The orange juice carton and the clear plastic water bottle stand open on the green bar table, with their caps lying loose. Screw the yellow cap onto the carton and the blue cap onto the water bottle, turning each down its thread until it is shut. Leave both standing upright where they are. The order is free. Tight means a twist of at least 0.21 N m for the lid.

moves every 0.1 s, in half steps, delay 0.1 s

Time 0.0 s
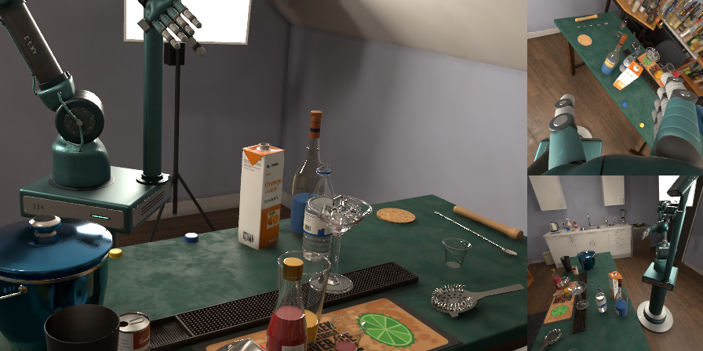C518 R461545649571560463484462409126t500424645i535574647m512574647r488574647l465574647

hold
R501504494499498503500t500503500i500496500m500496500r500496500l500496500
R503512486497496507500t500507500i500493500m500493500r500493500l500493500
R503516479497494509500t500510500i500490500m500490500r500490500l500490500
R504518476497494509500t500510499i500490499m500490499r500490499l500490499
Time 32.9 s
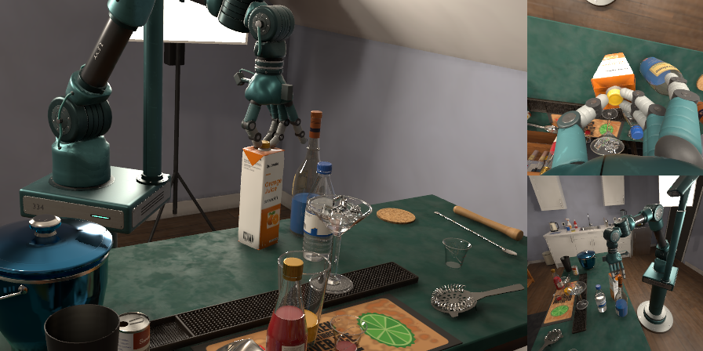C518 R507588592501600499581500559016t500480643i535578645m512515646r488514645l465585643

R500512500500614500500
R498512501500616500500
R498510501500616500500
R500510500501616502500
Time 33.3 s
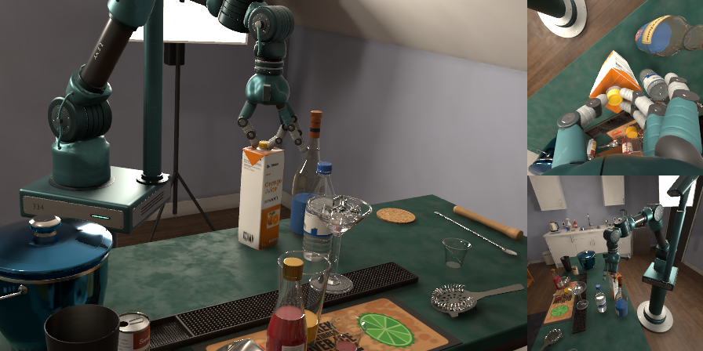C518 R507588592500600499599500486016t500480643i535578645m512515646r488514645l465585643

R501512502500616500500
R501512502500614500500
R498510501502614499500
R500512500503612501500
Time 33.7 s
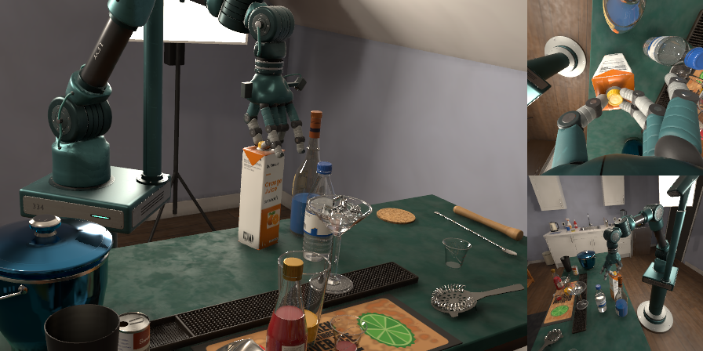C518 R507589592500600499560499420016t500480643i535578645m512515646r488514645l465585643

R500512500501602502500
R501512502501594502500
R501512502500590500500
R500514500500584500500
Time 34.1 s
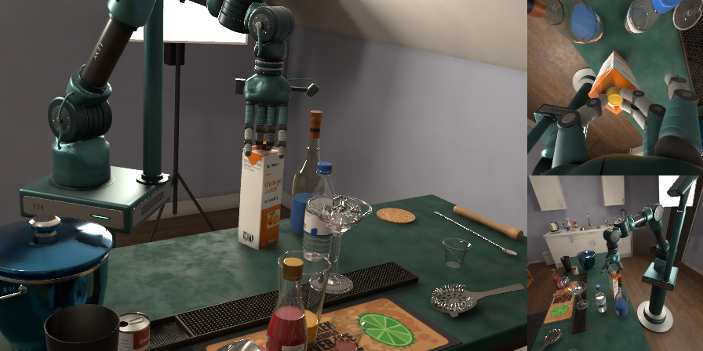C518 R507589592500600500493500400016t500480643i535578645m512515646r488514645l465585643

R500516500500576500500
R500518500500566500500
R500518500501552502500
R500520500501544502500
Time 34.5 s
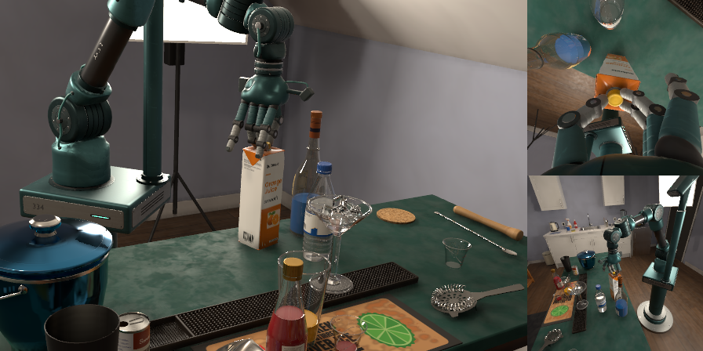C518 R507589593501600499444500417016t500480643i535578645m512515646r488514645l465585643

R500520500501540502500
R500522500501540502500
R500522500501540502500
R499524498501540502500
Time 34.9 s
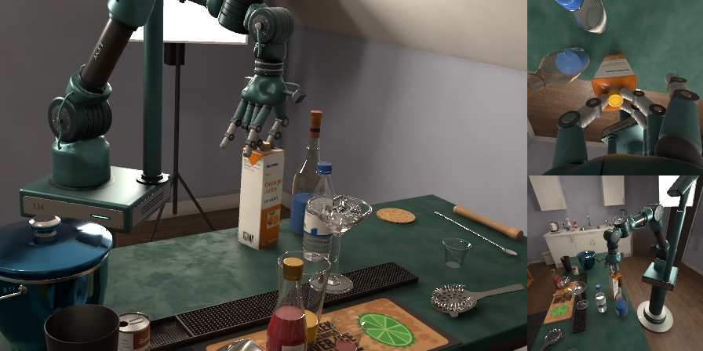C518 R507589593500600499424500435016t500480643i535578645m512515646r488514645l465585643

R499524498501540502500
R498524501501540502500
R498526501501540502500
R499526503500536500500
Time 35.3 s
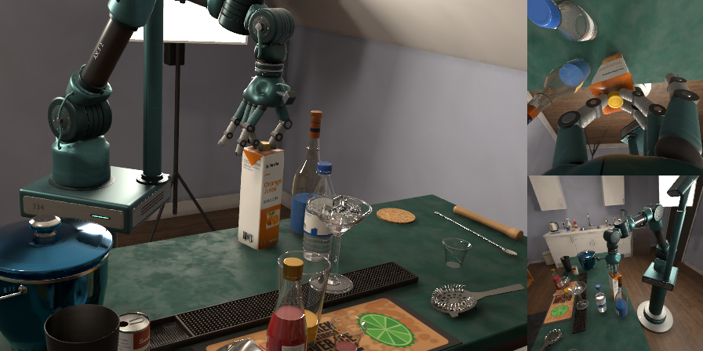C518 R507590592500600499410500457016t500480643i535578645m512514645r488515645l465585643

hold
R500524500503510501500
hold
hold
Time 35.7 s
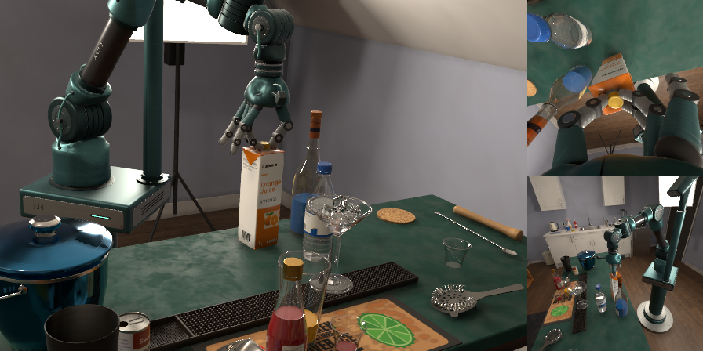C518 R507590593500600499404500471016t500480643i535578645m512513644r488515645l465585643

R500512500500496500500t500523490i500499500m500484494r500481493
R500500500500492500500t500511497m500492498r500491498l500502499
R500498500500494500500t500499500i500501500m500499500r500499500l500501500
R500498500i500501500m500500499r500500499
